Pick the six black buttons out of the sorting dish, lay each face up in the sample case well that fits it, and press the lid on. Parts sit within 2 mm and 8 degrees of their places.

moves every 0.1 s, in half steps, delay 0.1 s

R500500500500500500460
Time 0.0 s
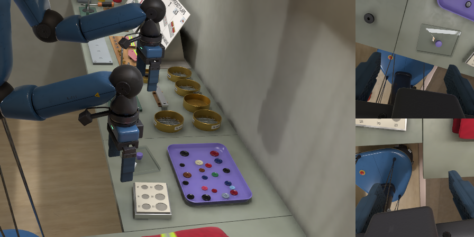C529 R487661481500600500539500408094e411627489 L496649578500600500539500408094e420614584

R501500506500498500460 L497500508
R502498511500494500460 L493500520501498498500
R505496523500486500500 L488500541502494497500
R510496541500480500500 L483502566501490496500
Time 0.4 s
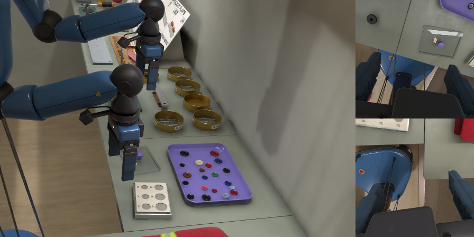C529 R488661483500600500542500409087e411627489 L495649581501600501540500408094e419614585

R511496550500476500466 L477504582502488494500
R510496551500474500500 L471504582503488495500
R511496550500474500500 L469502579503490495500
R514496546501474498500 L467502575503490495500
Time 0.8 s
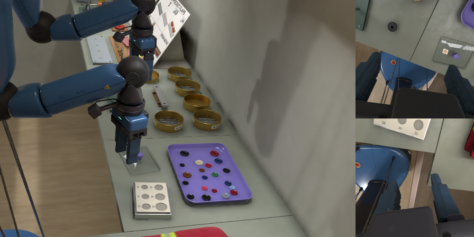C529 R490661494500600500558500419046e414627488 L490650599505600502548500412094e413618590

R515498548503474500500 L464502572503488495500
R514498549502474501500 L459502572503488495500
R513496551500474500500 L458504570505490496500
R511496550501474498500 L456504567505490496500
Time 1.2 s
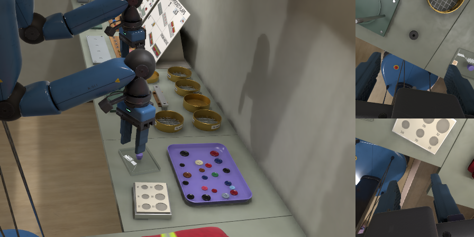C529 R493660504500600500573500432046e419627489 L481650615509600505555499417094e405621595

R511498550501474498500 L453502563503488495500
R513496548501474498500 L452502561503488495500
R513496548500474500500 L451502559505490496500
R513496548500474500500 L449504555505490496500
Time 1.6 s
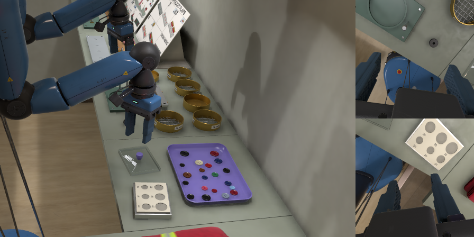C529 R496659516501600500586499448046e423626491 L471651629512599508562499421094e397623597

R513496548502474501500 L447504551505488496500
R511496550502474501500 L445504550505488496500
R511494550500474500500 L443504546505490496500
R513494548500474500500 L442502545505490496500
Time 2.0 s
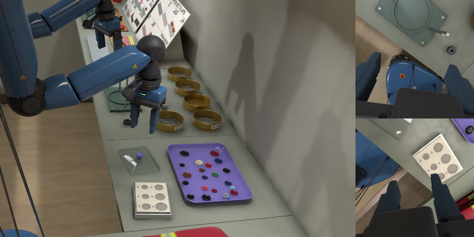C529 R499659527500600500594500467046e429625494 L459652641514598513568500427094e388625596

R514494549500474500500 L441502542505488496500
R511494550500474500500 L442502537505488496500
R511494547502474501500 L441502535505490496500
R513494548502474501500 L441502532505488496500
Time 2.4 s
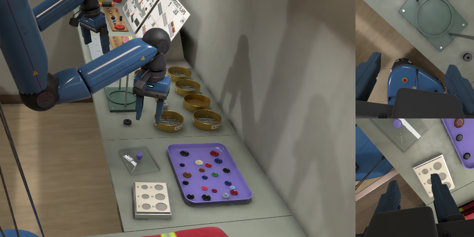C529 R501658538500600500599500487046e435624499 L446652649516597517574500433094e380626593

R511496550500474500500 L439502528504488498500
R511496550501476498500 L438502525502490501500
R511496550501476498500 L438504522500490500500
R513496548500474500500 L437504519500488500500
